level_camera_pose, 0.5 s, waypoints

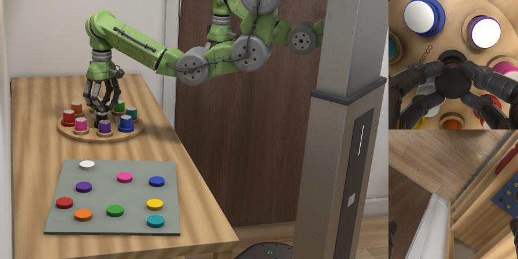R 117 663 2167, 0 100 0, -60 0 -80, 126, tips 18 -74 147, 18 74 147, -18 74 147, -18 -74 147. L -248 720 1872, 1 100 -1, -66 0 -75, 16, tips 19 15 145, 18 -17 145, -18 -17 145, -18 16 145. Base. Camera 802, 2 39 92, 100 -5 0
R529666792500600500440500420126t500500500i500500500m500500500r500500500 L438680718501600499434500425016t500500500i500500500m500500500r500500500 B500500500

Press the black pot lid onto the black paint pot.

L438682719500600500432500426001t499482491i500529485m500529485r500470485
